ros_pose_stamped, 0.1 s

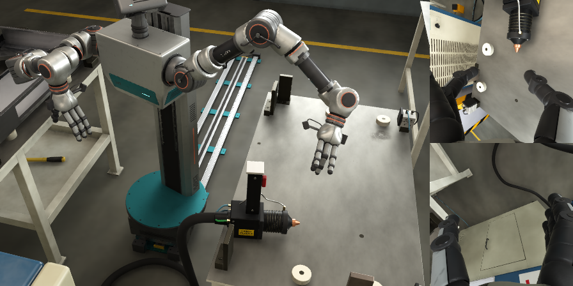R 508 75 282, 0 0 -100, 0 100 0, 126, tips 0 -75 145, 23 74 147, 0 74 147, -23 74 147. L 163 844 240, 64 2 -76, -69 -42 -59, 69, tips 0 44 145, 23 -103 129, 0 -42 147, -23 -101 131. Base. Camera 1212 1202 1210, -63 -45 -63, -58 81 0
right_pose: {position: {x: 0.5083, y: 0.0749, z: 0.2819}, orientation: {x: 0.000, y: -1.000, z: 0.000, w: 0.000}}
right_gripper: {position: 0.1261}
right_thumb: {thumb_x: 0.0000, thumb_y: -0.0753, thumb_z: 0.1451}
right_index: {index_x: 0.0230, index_y: 0.0736, index_z: 0.1467}
right_middle: {middle_x: 0.0000, middle_y: 0.0736, middle_z: 0.1467}
right_ring: {ring_x: -0.0230, ring_y: 0.0736, ring_z: 0.1467}
left_pose: {position: {x: 0.1635, y: 0.8436, z: 0.2403}, orientation: {x: -0.793, y: 0.503, z: -0.284, w: 0.192}}
left_gripper: {position: 0.0688}
left_thumb: {thumb_x: 0.0000, thumb_y: 0.0440, thumb_z: 0.1448}
left_index: {index_x: 0.0230, index_y: -0.1029, index_z: 0.1290}
left_middle: {middle_x: 0.0000, middle_y: -0.0425, middle_z: 0.1467}
left_ring: {ring_x: -0.0230, ring_y: -0.1012, ring_z: 0.1305}
base: {forward: 0.0000, left: 0.0000, turn_left: 0.000}

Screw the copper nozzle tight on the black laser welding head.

finished: true
